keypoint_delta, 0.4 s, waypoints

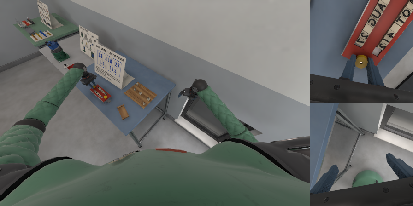R 256 691 482, -11 96 27, 99 13 -8, 110. L -579 749 649, 0 100 0, -40 0 -92, 25. Base. Camera 799, 0 85 53, 100 0 0

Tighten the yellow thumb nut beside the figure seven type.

R500500500500500500500500500 L499500501483500533518500466 B500500500
